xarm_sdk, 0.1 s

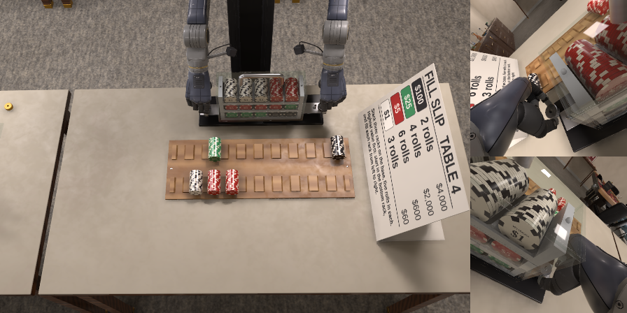R 276 -143 35, 0 0 -100, 100 1 0, 20, tips 14 22 125, 15 72 125, 7 43 74, -10 40 66, -22 39 59. L 290 225 60, 0 0 -100, -100 0 0, 13, tips 15 -27 124, 15 -66 125, 6 -45 63, -11 -43 56, -22 -41 51. Base. Camera 1061 -5 1303, -43 -3 -90, -1 100 -3
right.set_servo_cartesian([276.0, -143.4, 35.2, 179.9, 0.0, 90.3])
right.set_gripper_position(180)
right.move_thumb(14.5, 22.2, 124.7)
right.move_index(14.8, 71.7, 125.5)
right.move_middle(6.7, 43.3, 74.1)
right.move_ring(-9.8, 40.2, 65.7)
right.move_little(-21.6, 39.2, 59.2)
left.set_servo_cartesian([289.8, 224.7, 59.7, -180.0, 0.1, -90.0])
left.set_gripper_position(118)
left.move_thumb(15.4, -27.1, 123.8)
left.move_index(15.3, -66.1, 125.2)
left.move_middle(6.4, -44.7, 62.7)
left.move_ring(-10.5, -43.0, 55.8)
left.move_little(-21.9, -41.5, 51.0)
base.move(0.0, 0.0, 0.0)

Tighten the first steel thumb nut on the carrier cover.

right.set_servo_cartesian([276.0, -143.4, 35.2, 179.9, 0.0, 91.1])
right.move_thumb(14.6, 22.2, 124.7)
right.move_index(14.8, 71.5, 125.4)
right.move_middle(6.6, 42.8, 73.8)
right.move_ring(-9.8, 40.5, 65.1)
right.move_little(-21.4, 38.6, 59.4)
left.set_servo_cartesian([289.8, 224.9, 59.9, -180.0, 0.1, -90.0])
left.set_gripper_position(0)
left.move_thumb(16.4, -40.0, 120.2)
left.move_index(17.5, -53.1, 121.6)
left.move_middle(6.4, -44.7, 62.6)
left.move_ring(-10.8, -43.4, 55.5)
left.move_little(-21.3, -40.8, 51.1)
base.move(-0.2, 0.0, 0.0)
